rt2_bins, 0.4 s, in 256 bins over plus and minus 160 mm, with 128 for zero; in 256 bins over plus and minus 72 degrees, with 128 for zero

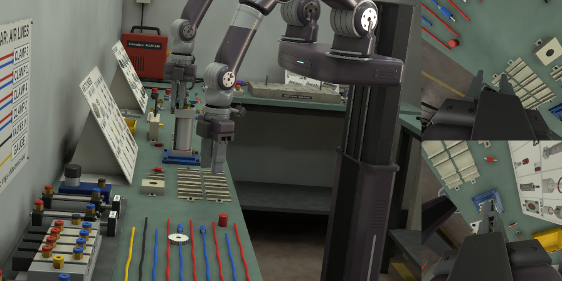R 472 -89 187, 0 1 -100, 93 -38 0, 12. L 472 339 111, 0 0 -100, 34 -94 0, 39. Base. Camera 930 1868 543, -27 -93 -22, -96 26 9

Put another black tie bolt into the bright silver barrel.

0 130 125 128 127 128 74 255 128 128 128 128 128 128 150 128 128 128
